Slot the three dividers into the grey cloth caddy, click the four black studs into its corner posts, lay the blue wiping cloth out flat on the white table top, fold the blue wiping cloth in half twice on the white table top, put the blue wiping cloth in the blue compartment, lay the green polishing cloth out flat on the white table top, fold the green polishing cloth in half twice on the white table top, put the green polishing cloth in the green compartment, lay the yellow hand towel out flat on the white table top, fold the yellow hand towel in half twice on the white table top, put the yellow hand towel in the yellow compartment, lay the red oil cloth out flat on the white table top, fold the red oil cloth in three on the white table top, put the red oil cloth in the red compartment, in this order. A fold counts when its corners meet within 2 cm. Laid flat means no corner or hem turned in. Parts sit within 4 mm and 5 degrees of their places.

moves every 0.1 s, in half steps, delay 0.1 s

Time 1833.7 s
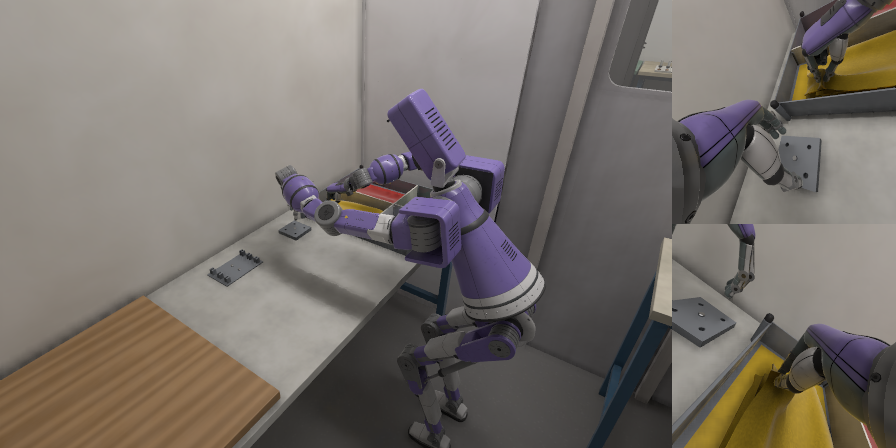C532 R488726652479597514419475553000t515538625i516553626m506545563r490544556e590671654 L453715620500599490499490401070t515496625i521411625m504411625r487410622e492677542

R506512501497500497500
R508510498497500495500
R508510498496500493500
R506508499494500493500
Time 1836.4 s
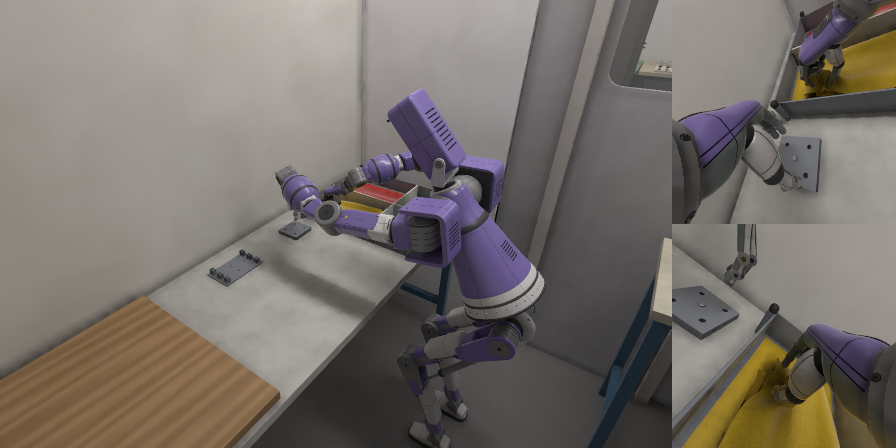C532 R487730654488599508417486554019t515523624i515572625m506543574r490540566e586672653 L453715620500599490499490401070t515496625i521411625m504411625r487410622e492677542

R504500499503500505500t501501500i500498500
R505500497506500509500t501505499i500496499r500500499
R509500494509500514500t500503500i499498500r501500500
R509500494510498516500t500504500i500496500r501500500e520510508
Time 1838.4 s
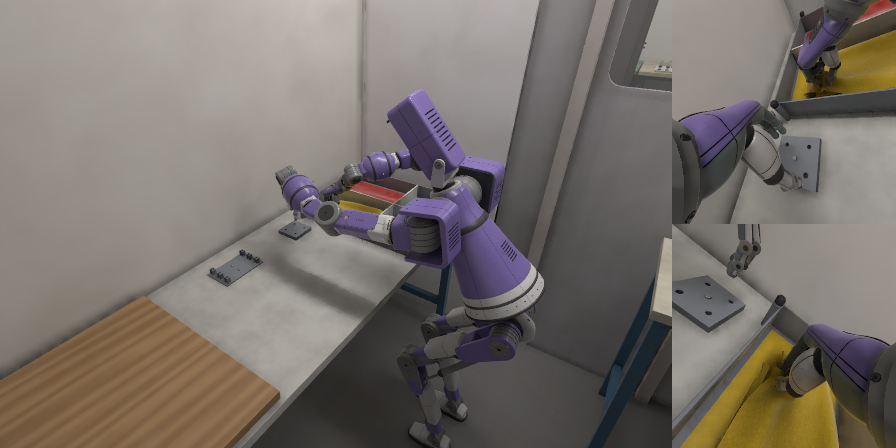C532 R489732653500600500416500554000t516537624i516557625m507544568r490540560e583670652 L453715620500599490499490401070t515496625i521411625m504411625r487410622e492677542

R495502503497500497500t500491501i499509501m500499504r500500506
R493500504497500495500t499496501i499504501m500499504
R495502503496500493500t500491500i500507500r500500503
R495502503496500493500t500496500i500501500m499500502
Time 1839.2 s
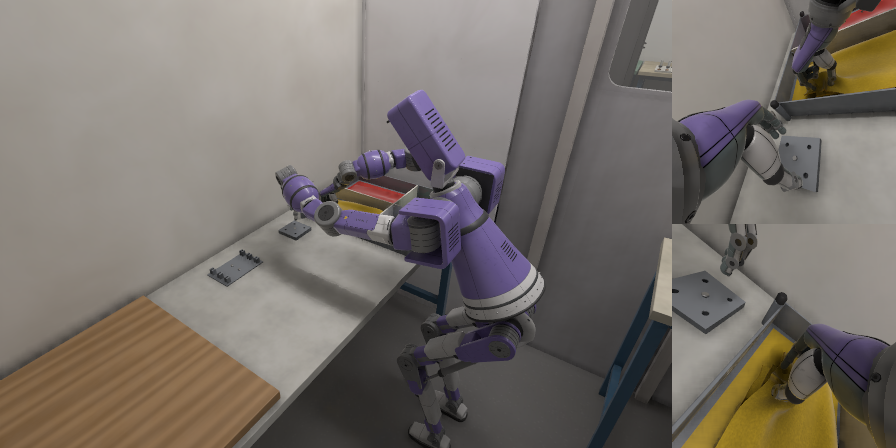C532 R486732654508600495416510554017t515524624i516568625m506543574r490540566e578669649 L453715620500599490499490401070t515496625i521411625m504411625r487410622e492677542

R495502503t500494500i500507500
R495500505500500500500t500498500i500502500
Rt500493500i500507500
R497500503500500498500t500497500i500502500
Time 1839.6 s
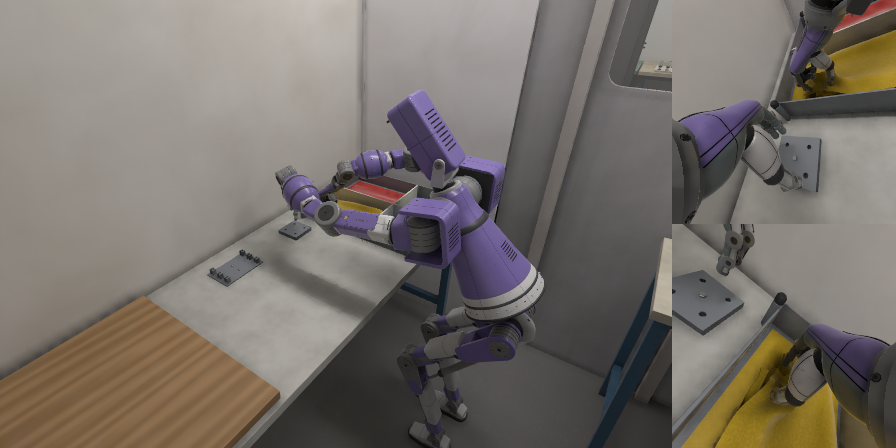C532 R485732655509599494416511554025t515519624i515573626m506544574r490540566e576669648 L453715620500599490499490401070t515496625i521411625m504411625r487410622e492677542

R497502503t500494500i500507500
R497500503
hold
hold
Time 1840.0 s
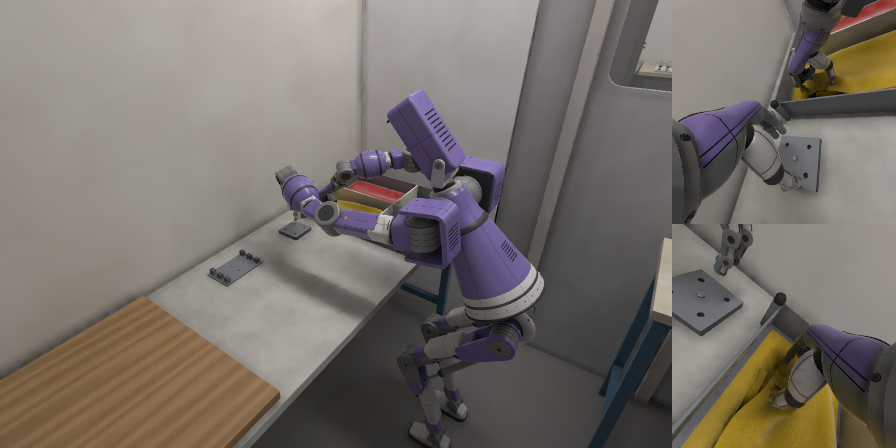C532 R485732655510599494417512554033t515513624i515580626m506544574r490540566e575669648 L453715620500599490499490401070t515496625i521411625m504411625r487410622e492677542

hold
R498498502501500504500t500498500i500502500
R498496502506500509500
R499494504509502514500t500493500i500507500
R497492505512502518500t500498500i500502500
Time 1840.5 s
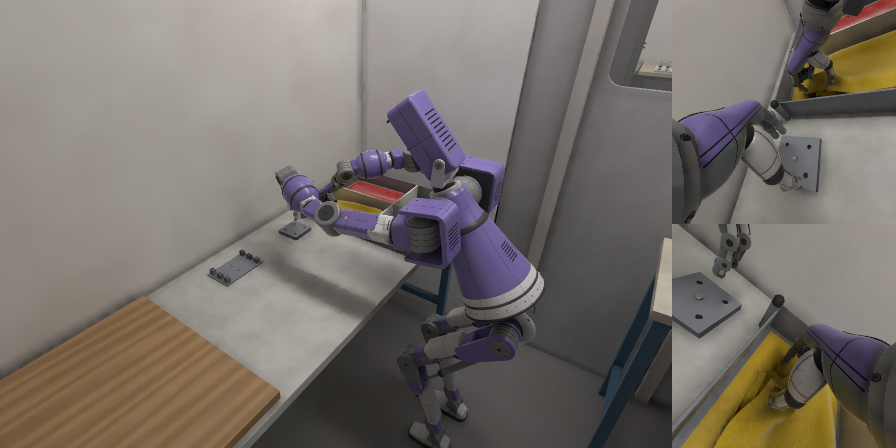C532 R484732656507600496416508554036t515512624i515582626m506544574r490540566e576669648 L453715620500599490499490401070t515496625i521411625m504411625r487410622e492677542

R495492505510500518500t500494500i500506500
R497496507507500513500t500495500i500505500
R502498510
R507500511i500502500
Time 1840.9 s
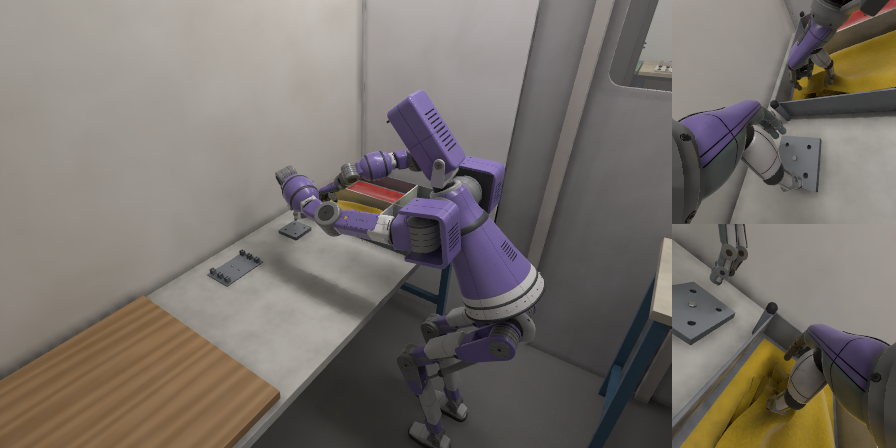C532 R483730657495600503416494555046t515506624i515589626m506544574r490540566e580670650 L453715620500599490499490401070t515496625i521411625m504411625r487410622e492677542

R507500513
R507500513
R507500513
R509500512i500501500
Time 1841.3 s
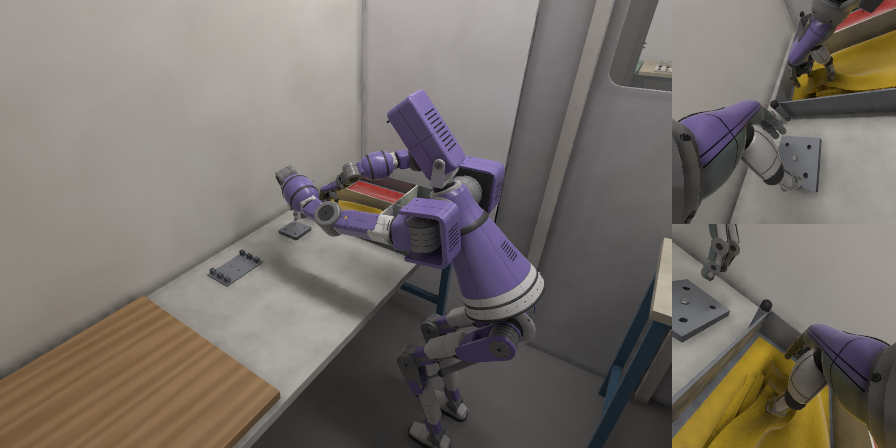C532 R485730660495600503417494555049t515503624i515591626m506544574r490540566e582670651 L453715620500599490499490401070t515496625i521411625m504411625r487410622e492677542

R509500514t500505500i500496500m500500499r500500499e509494504
R509500514t500501500i500499500m500499500r501500500
R509500514t500504500i500497500m500500499r500500499
R509500512t500498500i500501500m500500501r500500501 L500500500
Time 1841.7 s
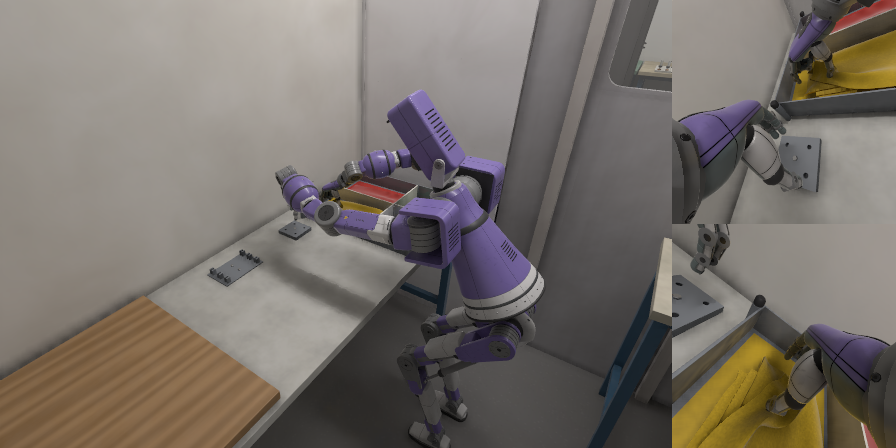C532 R487730663495600503417494555045t515506624i515589626m506544574r490540566e584669652 L453715620500599490499490401070t515496625i521411625m504411625r487410622e492677542

R507500511t499498500i500501500
R504500509t499497500
Rt499498500
R500500502
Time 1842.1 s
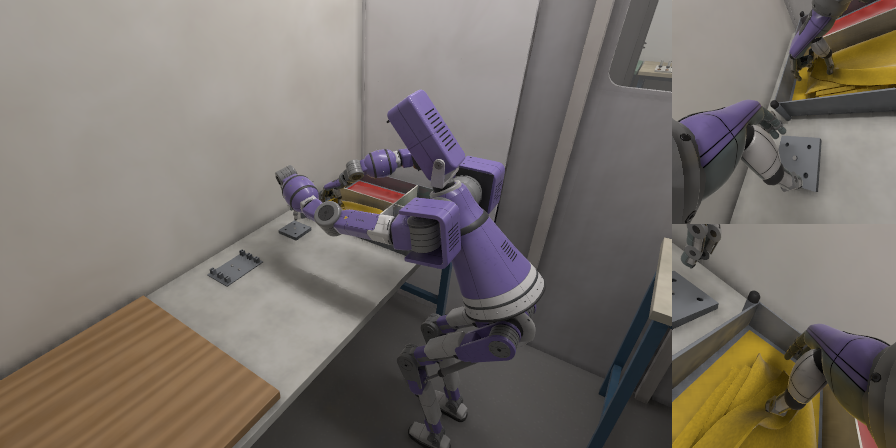C532 R488730665495600503417494555048t515504624i515589626m506544575r490540566e585669653 L453715620500599490499490401070t515496625i521411625m504411625r487410622e492677542

hold
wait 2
R497500497t499500500
R497500495500500502500
R494500491
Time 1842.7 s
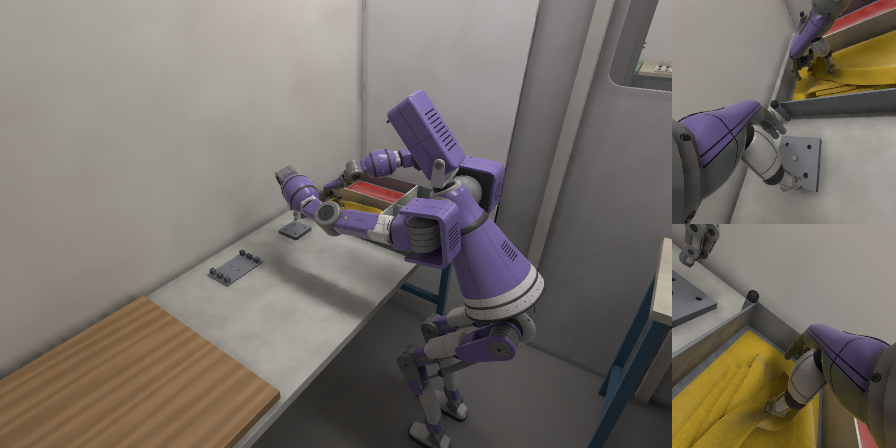C532 R488730665495600503417494555048t515503625i515589626m506544575r490540567e585669653 L453715620500599490499490401070t515496625i521411625m504411625r487410622e492677542

R493500489
R492500490502500502500t501500500
R492500492
R492500490
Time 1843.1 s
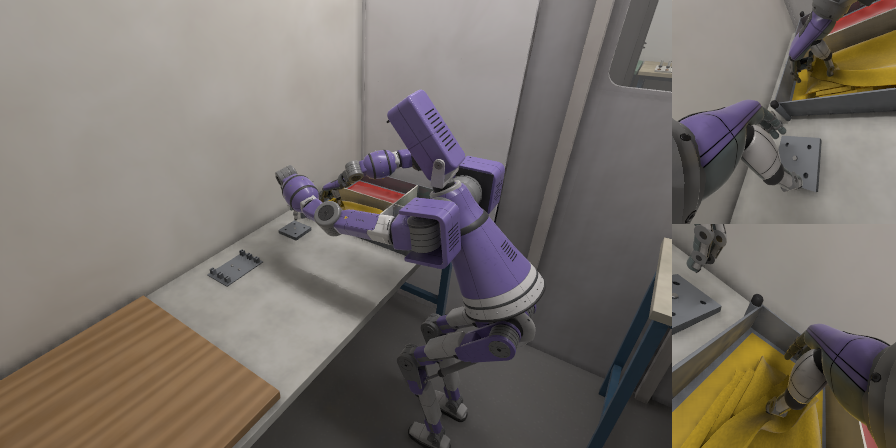C532 R486730663493600504417492555048t514503625i515590626m506544575r490540567e584670652 L453715620500599490499490401070t515496625i521411625m504411625r487410622e492677542

R491498488
R491498488500500502500
R492498490
R492500490
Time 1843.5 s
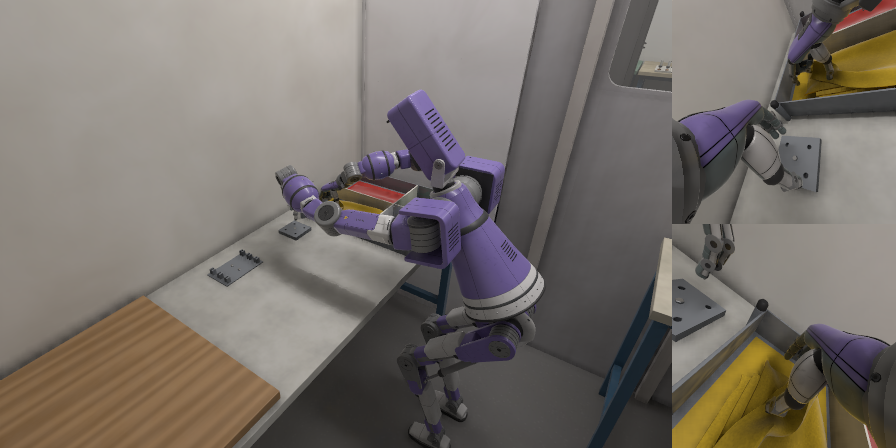C532 R485730661493600505417491555048t515503625i515590626m506544575r490540567e583670652 L453715620500599490499490401070t515496625i521411625m504411625r487410622e492677542

R492500490
R493500487502500502500
R493498487e493494495
R494500491
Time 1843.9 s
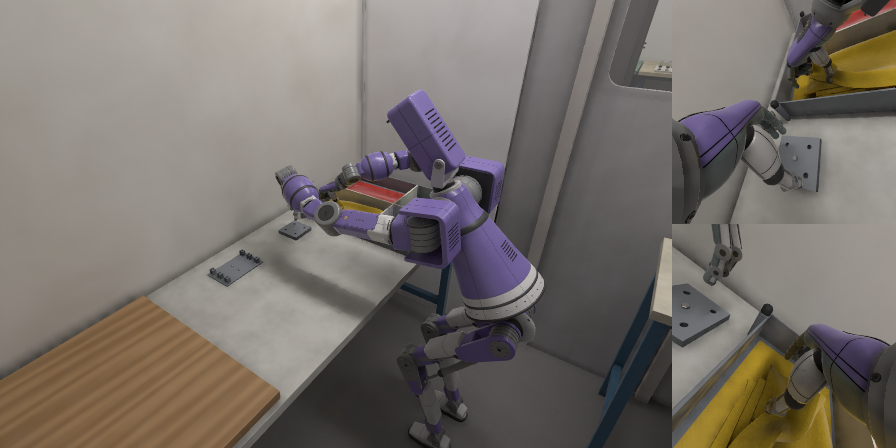C532 R483730659492600506417490555048t515503625i515590626m506544575r490540567e581670651 L453715620500599490499490401070t515496625i521411625m504411625r487410622e492677542

R495500495
hold
hold
R500500500
